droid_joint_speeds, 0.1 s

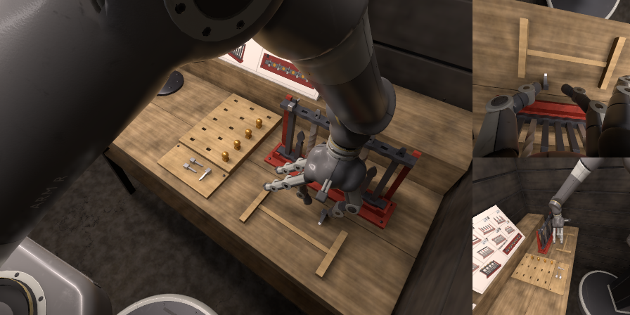R joints 39 49 11 95 -29 52 -118, 533 -288 66, -11 3 -99, 9 100 2, 38, tips 0 -32 176, 30 122 159, 0 30 178, -30 123 159. Torso joints 834. Base. Camera 170 -303 668, 52 33 -79, 47 -88 -6

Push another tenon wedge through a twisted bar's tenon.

[-0.18, -0.16, 0.03, 0.39, 0.16, -0.67, 0.55, 0.44, 0.000, -0.080, -0.004, 0.000, 0.000, 0.000, 0.000, 0.084, -0.004, 0.000, 0.000, 0.000, 0.000, 0.000, 0.000, 0.00]
